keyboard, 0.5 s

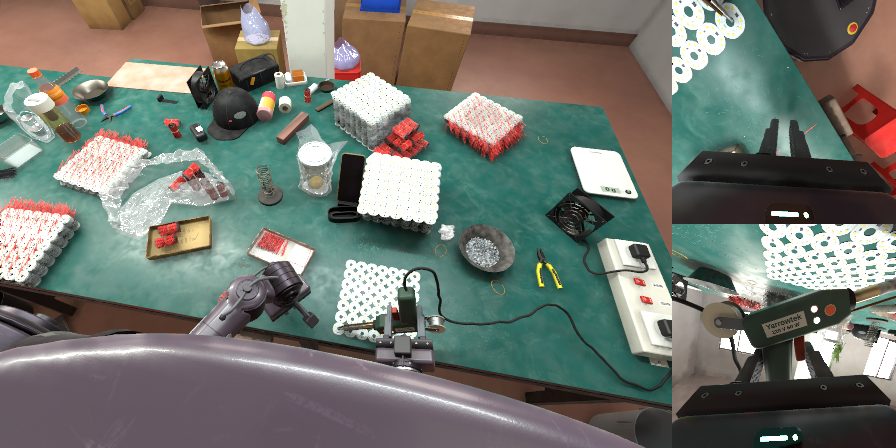R 153 675 191, 15 23 96, -95 30 8, 54. L -123 783 232, -7 100 4, -77 -2 -64, 15. Base. Head 12 58. Camera 1567, 0 85 53, 100 0 0

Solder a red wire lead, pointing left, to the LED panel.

R> x10 L> a29 w18 k2 e19 l1
